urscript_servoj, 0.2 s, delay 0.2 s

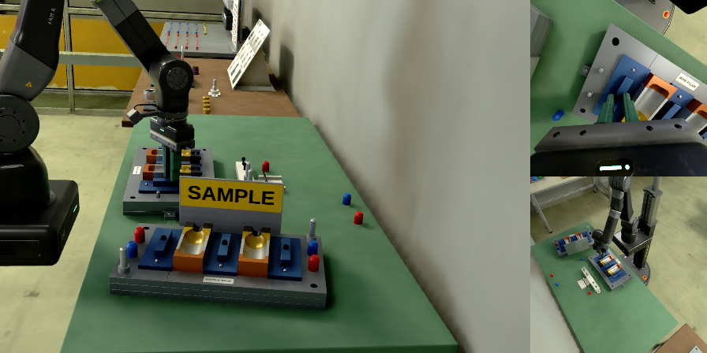R joints -21 27 117 0 36 167, 387 54 930, 0 0 -100, -55 83 0, 16. Torso joints 487. Base. Camera 423 -1146 1412, 13 92 -37, 99 -12 6
servoj([-0.3614, 0.4721, 2.0342, 0.0026, 0.6347, 2.9137])
rq_move(217)
set_torso([0.487])
set_base([0.000, 0.000, 0.0000])

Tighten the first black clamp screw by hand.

servoj([-0.3593, 0.4720, 2.0334, 0.0006, 0.6377, 2.2940])
